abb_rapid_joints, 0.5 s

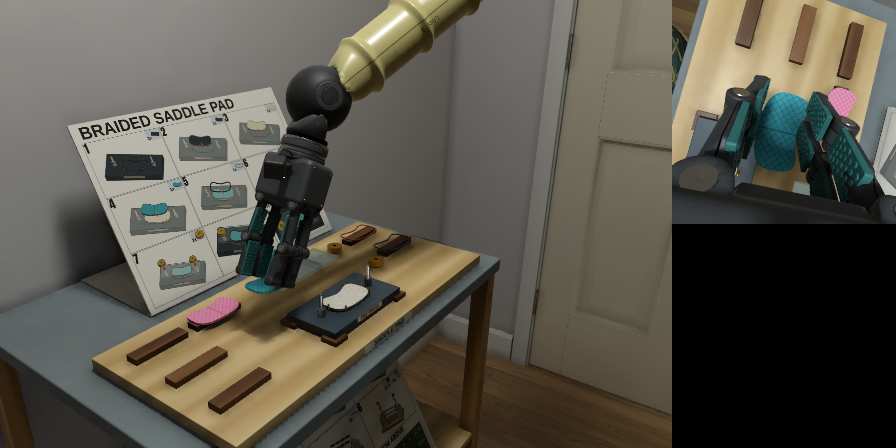R joints 122 56 37 120 110 34 -34, 640 -214 111, 11 46 -88, 97 -22 1, 37. Torso joints 653. Camera 262 397 460, 39 -84 -37, -91 -41 0
MoveAbsJ [121.6,55.9,37.1,120.3,110.1,34.1,-33.9], vmax, fine, tool0;
g_MoveTo 37.3;
Set_torso [652.8];

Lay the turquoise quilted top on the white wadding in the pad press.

MoveAbsJ [128.9,68.5,29.4,126.3,104.9,39.5,-37.4], vmax, fine, tool0;
g_MoveTo 33.4;
